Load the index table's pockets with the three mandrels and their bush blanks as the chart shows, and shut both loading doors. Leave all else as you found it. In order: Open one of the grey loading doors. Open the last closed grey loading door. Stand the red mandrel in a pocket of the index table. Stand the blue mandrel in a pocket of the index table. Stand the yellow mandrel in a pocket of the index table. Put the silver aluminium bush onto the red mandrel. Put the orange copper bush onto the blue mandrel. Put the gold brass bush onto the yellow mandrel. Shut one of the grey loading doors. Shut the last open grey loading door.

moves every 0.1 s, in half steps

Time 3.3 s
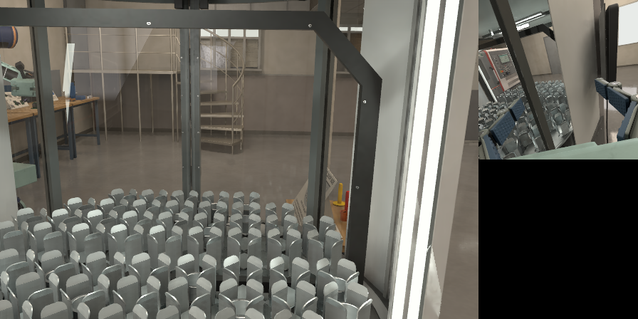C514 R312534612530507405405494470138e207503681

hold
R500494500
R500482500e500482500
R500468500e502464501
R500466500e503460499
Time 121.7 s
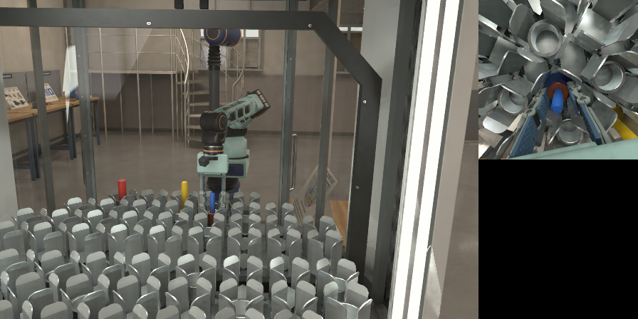C514 R481620567500599490400500503039e517544654

hold
hold
R502500501500500500514
R502500501500500500505
hold
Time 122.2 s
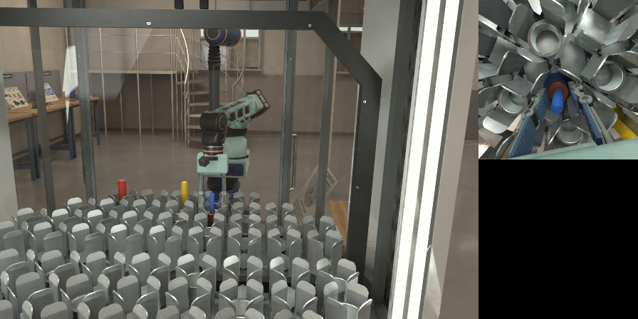C514 R481620567500599490400500503044e517544654

R499500502
R499490502
R500468500
R500442500
R499418502
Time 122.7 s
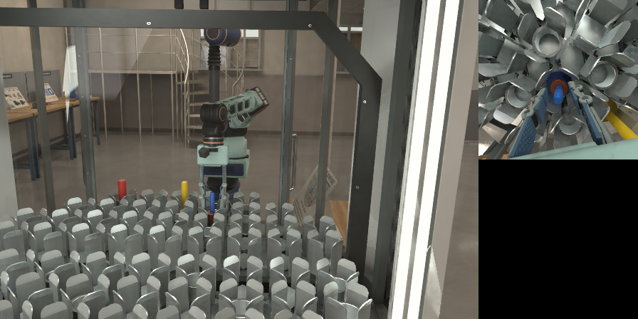C514 R481611567500599490400500503044e516542655

R502404505500500500504
R508402515500502500500
R524420538502504501503
R546452568504506500500
R559476585504508500504
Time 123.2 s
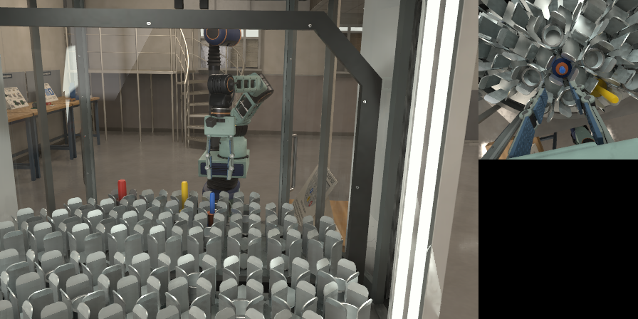C514 R488591578500600491400500507051e520530663

R561486592503508499500
R560486594504508500503
R560486594506508501500
R548490573504506500500
R523496535
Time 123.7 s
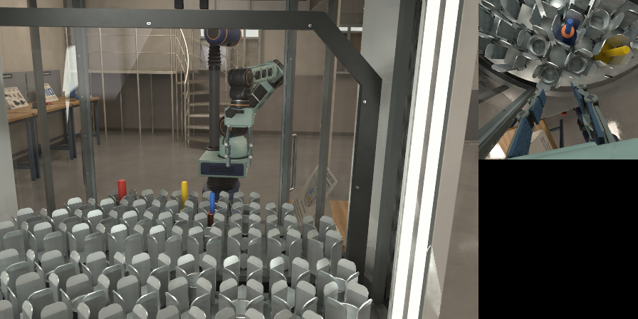C514 R502587600499600492401500513056e538516685

hold
hold
hold
R528496540504504500503
R552492577504506500506e542478570
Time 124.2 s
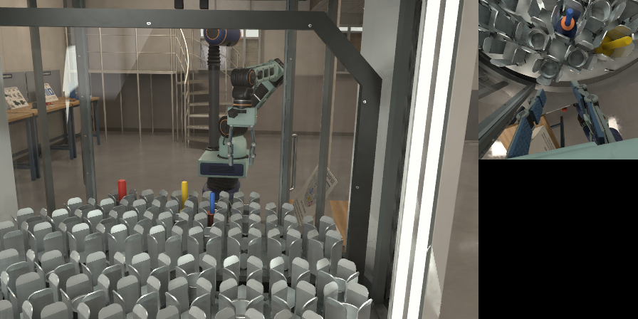C514 R504588603499600494401500515057e540515688

R567490593503506499500
R567494593504506500500
R564498590504506500503
R569502589504506500504
R570504590504506500500
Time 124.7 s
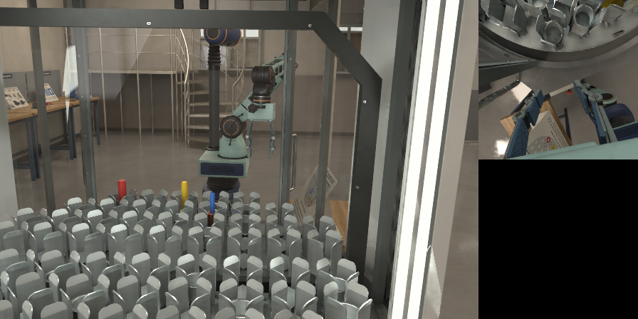C514 R523586631499600496402500521066e550509714

R570508586505506498500
R570510586505504498500
R573512585504504500503
R575514586504502500500e525522583
R576518584505502498500
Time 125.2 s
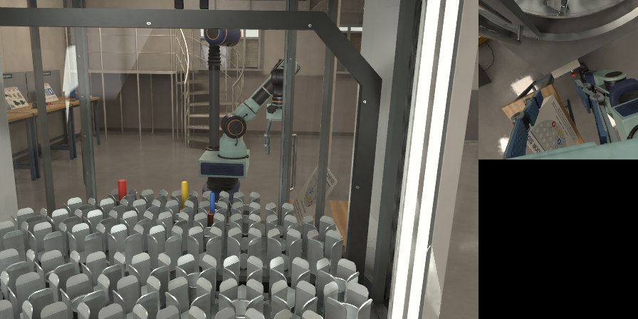C514 R542589654499600498403500524069e556512739

R574520583505502498500
R573520580505502498500
R574522579504502500500
R575524579504502500500
R575524579504502497500
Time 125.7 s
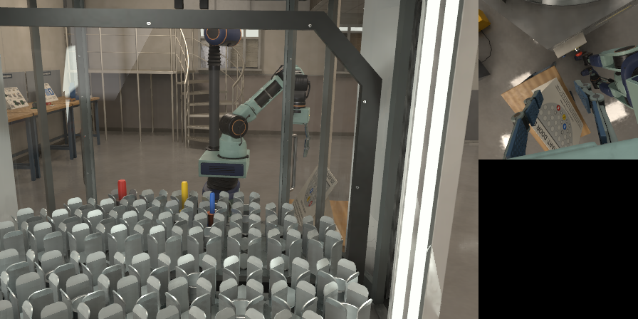C514 R560594674499600501403499526069e558519761

R573526580504502497500
R572526582505502498500e497536563
R570526581504502500500
R568526581503504499500
R567526584502506496500
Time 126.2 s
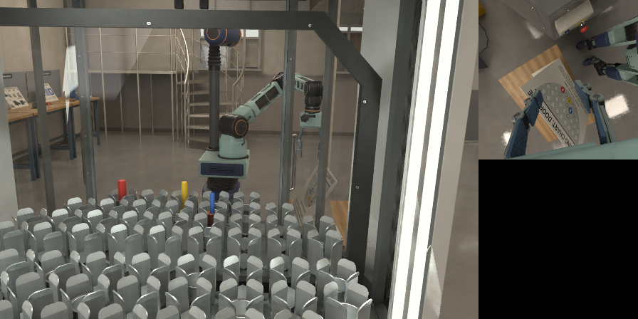C514 R581602699500600503404499529069e556529779

R564526590502506496500
R560524590503506499500
R557522591503508499500e479538554
R555524594501510498500
R550524596500510500500
